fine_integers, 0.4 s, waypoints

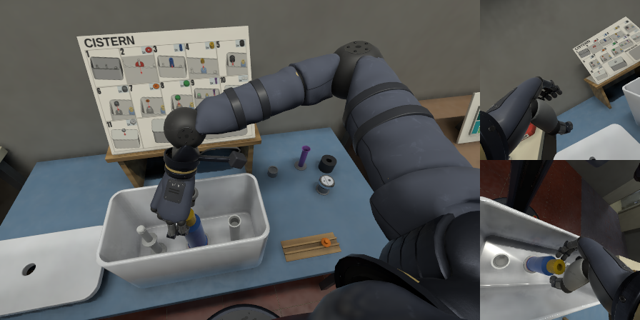R 380 -24 204, 25 -3 -97, -74 64 -21, 42, tips 15 19 124, 24 75 125, 6 76 125, -10 40 66, -21 39 60. L 429 381 364, 47 -36 -81, -77 28 -57, 65, tips 15 -6 124, 21 -86 126, 4 -87 126, -13 -87 122, -27 -87 110. Base. Head -26 49. Camera 120 -34 666, 59 -28 -76, -44 -90 0
38018,-2418,20378,-12305,26502,-1910,4171,1492,1868,12387,2379,7513,12508,642,7565,12522,-975,4030,6563,-2133,3923,5980,42877,38113,36411,-15456,23400,-8673,6522,1512,-647,12411,2071,-8643,12586,387,-8696,12560,-1259,-8708,12189,-2701,-8734,10971,0,0,0,-4517,8607

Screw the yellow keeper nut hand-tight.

38055,-2325,20328,-11721,26796,-1985,1343,1497,2850,12496,2388,6892,12523,644,6458,12540,-990,3933,6447,-2072,3864,5985,42895,38091,36401,-15459,23399,-8675,6522,1507,-647,12411,2068,-8642,12588,385,-8684,12558,-1262,-8695,12188,-2703,-8943,10890,0,0,0,-4490,8611
